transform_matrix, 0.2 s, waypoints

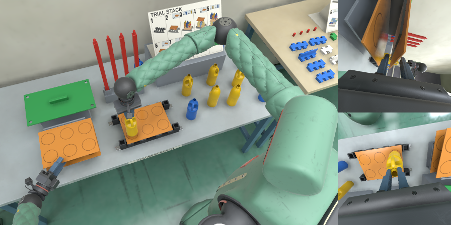R 690 62 953, 0 0 -100, 34 94 0, 17. L 764 408 862, 34 -94 0, 0 0 100, 30. Base. Camera 148 415 1997, 35 -40 -85, -71 -70 4
right matrix: -0.941 0.338 0.000 0.690 0.338 0.941 -0.002 0.062 -0.001 -0.001 -1.000 0.953; gripper: 0.017
left matrix: 0.939 0.001 0.344 0.764 0.344 -0.001 -0.939 0.408 0.000 1.000 -0.001 0.862; gripper: 0.030
base: 0.000 0.000 0.000

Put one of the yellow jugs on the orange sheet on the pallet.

right matrix: -0.941 0.340 0.000 0.689 0.340 0.941 0.002 0.062 0.001 0.002 -1.000 0.948; gripper: 0.000
left matrix: 0.939 0.000 0.344 0.764 0.344 -0.002 -0.939 0.407 0.000 1.000 -0.002 0.862
